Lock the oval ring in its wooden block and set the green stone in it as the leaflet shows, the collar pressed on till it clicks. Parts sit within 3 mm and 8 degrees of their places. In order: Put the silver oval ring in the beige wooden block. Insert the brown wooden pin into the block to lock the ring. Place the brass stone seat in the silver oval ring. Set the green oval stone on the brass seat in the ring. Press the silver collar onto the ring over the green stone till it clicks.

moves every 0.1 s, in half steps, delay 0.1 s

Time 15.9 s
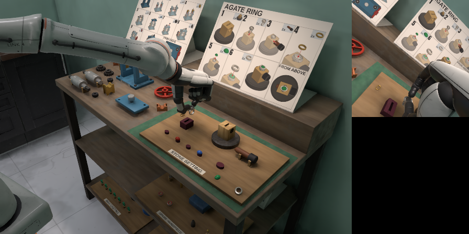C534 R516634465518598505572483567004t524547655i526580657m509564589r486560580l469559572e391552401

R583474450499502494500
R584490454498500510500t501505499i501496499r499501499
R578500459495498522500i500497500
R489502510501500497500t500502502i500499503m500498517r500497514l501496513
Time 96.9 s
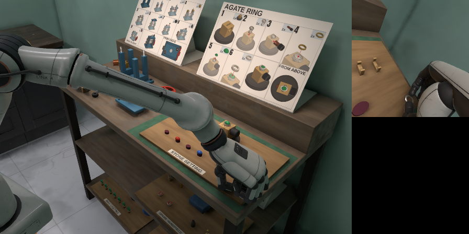C534 R544657389500600500596500473004t524548655i525584657m509562605r486557594l470556584e412562391

Rm500499495r500500496l501501496
Rt501503499r500500496
Ri501496499m500500495r500500496l501501496
Rm500500495r500500496
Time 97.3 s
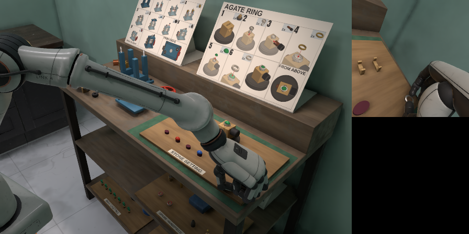C534 R544657389500600500596500473003t524547654i526583656m509561601r486557590l470556581e412562392

Rr500500496l500501497
R499498503m500501496r499501497l500501497
R499488503499500498500
R498474505499496494500t500504499m500501498r499502498
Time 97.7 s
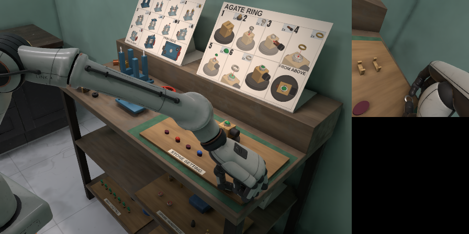C534 R544656389500600500596500473003t525547654i526582656m509562595r486557585l470558577e412562391

R497462508500492487500t500505499i500496499m500501498r500502498l500501498
R496454515500486480500m500501497r500501497l500501498
R494448529499480474500
R493448543498476472500t501505498i501495498m500501497r500501497l500501498
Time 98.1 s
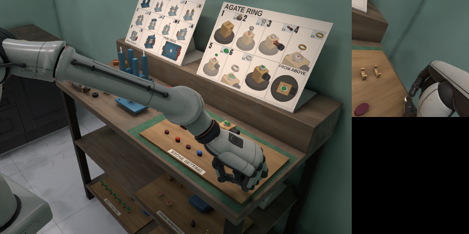C534 R544647392512599500597488481003t524548655i525582657m509563592r486559582l469559574e406558391

R496452553496474473500
R497458563494474474500
R496462577492472477500m500500499r499502499
R497468583489470485500
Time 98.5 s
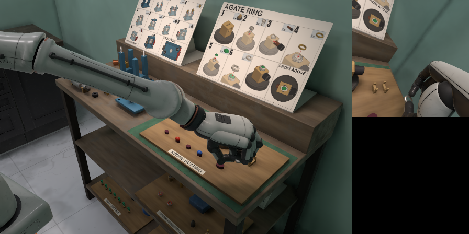C534 R544636403532595500595468500004t525548655i526582657m509564590r486560580l469560573e396553392

R501474583489472494500
R503482578490474502500
R503488573492472511500
R504490571494470516500
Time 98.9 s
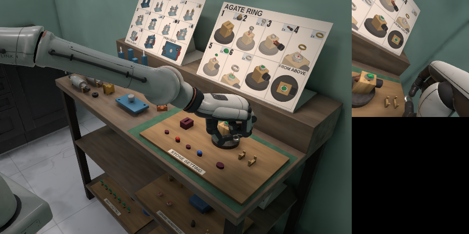C534 R544631419534594498592467523004t525548655i526582657m509564589r485561580l469560573e395553394

R505494568495466518500
R504498566498466519500
R505502564499466521500
R506508561499468522500
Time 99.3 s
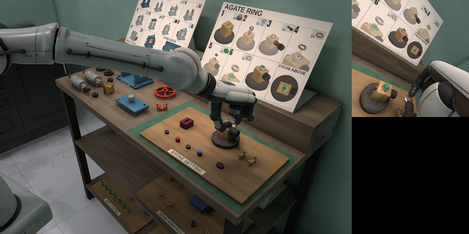C534 R545629433522598500587480546004t525548655i526582657m509564589r485561580l469560573e403557397

R506514555499472522500
R505518544499476522500
R504518531499482521500
R503516521499488516500
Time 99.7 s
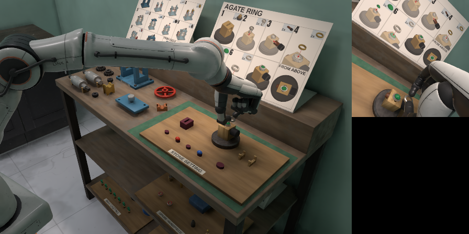C534 R545632443506600500578495562004t525548655i526582657m509564589r485561580l469560573e416565400

R501510513500494509500t501504498
Rt500503499i500497498m500500501r500500501l501499501
Rt500502499m500499503r500499502l501499502
Rm500499505r500498504l501498503
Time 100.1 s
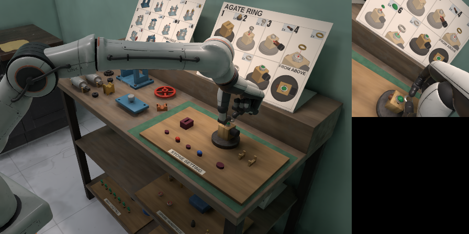C534 R545633445501600500576500566004t525548655i525582657m509564589r485561580l469559573e422570401

Rm500499505l501498503
R498504505r500499503l501499503
R495504509
R494506511500498500500m500500502
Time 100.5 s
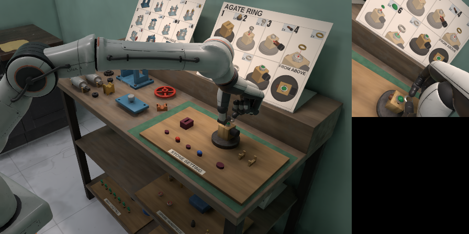C534 R545633445501600500576499565003t525547655i526582657m509563595r486559585l469557577e422570401

R494506511
R493508510501498502500
R493506510
R495510509500498500500
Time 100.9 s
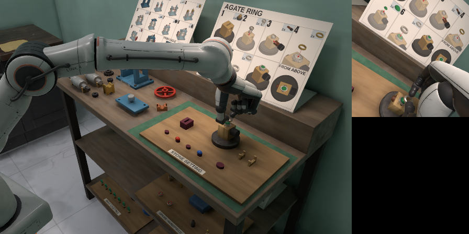C534 R544634447500600501575500566003t525547655i526582657m510562596r486559585l469557577e422570402

R495510509
R498510505
R499508503
R499510503
